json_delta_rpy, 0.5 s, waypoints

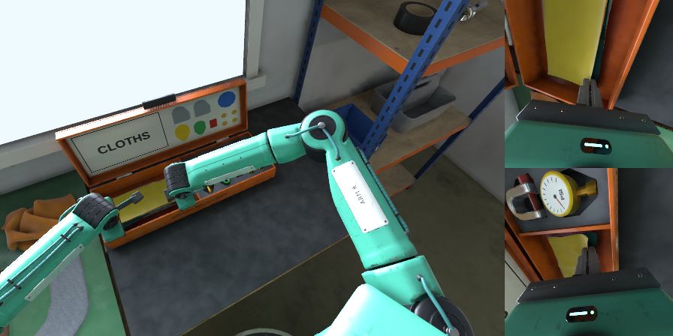R 666 6 41, 34 0 -94, -94 -3 -34, 2. L 661 208 39, 34 0 -94, -94 -3 -34, 2. Base. Camera 167 63 842, 51 -32 -80, -47 -88 6

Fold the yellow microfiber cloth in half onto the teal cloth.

{"right": {"position": {"x": -2.7, "y": -1.2, "z": -3.6}, "rotation": {"roll": -0.1, "pitch": 0.7, "yaw": 0.0}, "grip": 0.01}, "left": {"position": {"x": -2.5, "y": 0.2, "z": -3.7}, "rotation": {"roll": 0.0, "pitch": 0.7, "yaw": 0.0}}}
